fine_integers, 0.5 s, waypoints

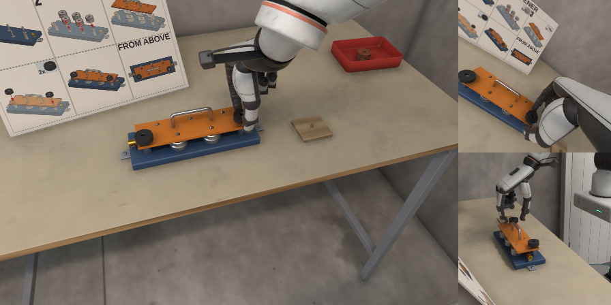R 622 142 76, 0 0 -100, 99 -10 0, 26, tips 21 33 177, 22 100 178, 8 62 105, -14 57 94, -31 55 85. Camera 139 359 507, 65 -25 -72, -36 -93 0
62199,14160,7623,23265,21046,-2,2609,2111,3328,17700,2189,9983,17797,846,6152,10503,-1399,5728,9376,-3062,5521,8463

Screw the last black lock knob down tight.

62101,14218,7508,23318,21020,37,684,2120,4774,17703,2205,8731,17809,829,6173,10537,-1402,5734,9396,-3035,5521,8463
